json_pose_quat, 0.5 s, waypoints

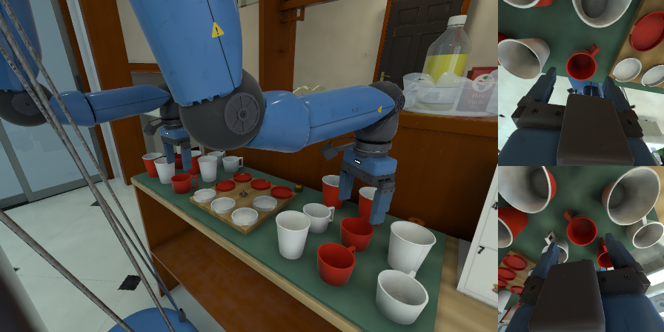R 478 -334 116, 0 -1 -100, -52 -85 1, 90. L 356 213 115, 0 0 -100, 3 -100 0, 90. Base. Camera -3 -444 393, 68 63 -38, 67 -74 -2
{"right": {"position": [0.478, -0.334, 0.116], "rotation": [0.003, 0.962, -0.273, 0.000], "gripper": 0.090}, "left": {"position": [0.356, 0.213, 0.115], "rotation": [0.002, 1.000, 0.013, 0.000], "gripper": 0.090}, "base": [0.000, 0.000, 0.000]}

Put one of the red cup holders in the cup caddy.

{"right": {"position": [0.478, -0.334, 0.090]}, "left": {"position": [0.355, 0.213, 0.087]}}
